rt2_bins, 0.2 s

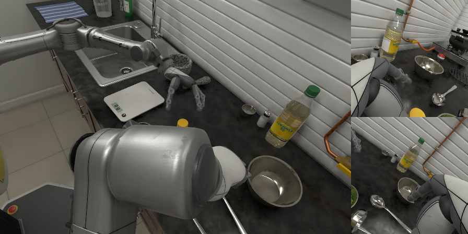R 486 -469 288, -1 0 -100, 100 -5 -1, 95, tips 10 -5 134, 25 106 137, 6 107 135, -11 108 131. L 680 -183 147, -44 -67 -59, -84 55 0, 95, tips 10 5 134, 25 -106 137, 6 -107 135, -11 -107 131. Camera 317 -550 666, 44 50 -75, 81 -58 9

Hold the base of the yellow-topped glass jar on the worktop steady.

0 146 154 124 128 127 108 60 129 133 129 128 125 128 128 123 128 128 123 128 126 126 117 128 128 128 60 129 123 129 128 130 129 128 133 128 128 133 128
